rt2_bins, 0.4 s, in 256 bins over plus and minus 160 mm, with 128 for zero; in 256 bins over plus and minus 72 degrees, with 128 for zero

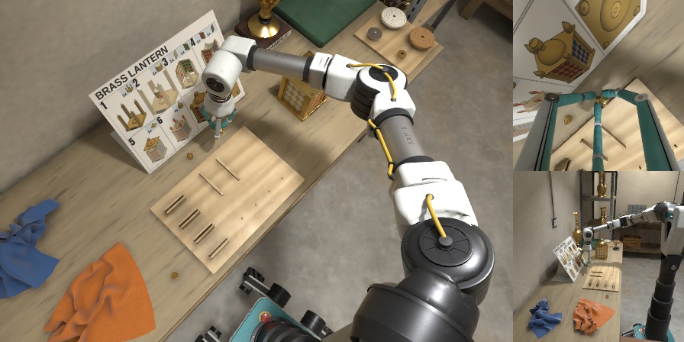R 579 -379 828, 6 1 -100, -99 -13 -6, 15, tips 0 -12 198, 13 6 199, -14 6 199. Base. Camera 231 21 1808, 16 -34 -93, -80 -60 9

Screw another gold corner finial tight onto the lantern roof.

0 114 122 132 130 119 170 254 128 128 128 128 128 128 128 128 128 128 128 128
